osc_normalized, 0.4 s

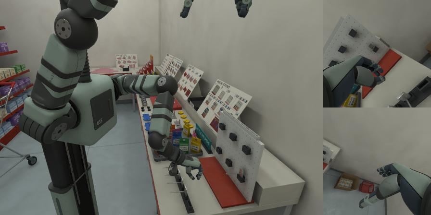R 526 -213 1554, 0 0 -100, 100 0 0, 81, tips 13 -10 103, 18 89 104, 3 89 105, -11 90 102. L 503 60 936, 18 9 -98, -88 -43 -21, 7, tips 13 -30 104, 20 -49 105, 5 -49 106, -9 -33 55. Base. Camera 545 -596 1523, -26 89 -38, 96 28 0

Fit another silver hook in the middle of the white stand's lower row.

[-0.003, -0.003, 0.000, 0.000, 0.000, 0.000, -1.00, 0.000, 0.000, 0.000, 0.000, 0.000, 0.000, 0.000, 0.000, 0.000, 0.000, 0.000, 0.000, -0.183, -0.069, -0.182, -0.049, 0.082, -0.009, 0.83, 0.000, 0.000, 0.000, 0.000, 0.000, 0.000, 0.000, 0.000, 0.000, 0.000, 0.000, 0.000, 0.000, 0.000, 0.000]
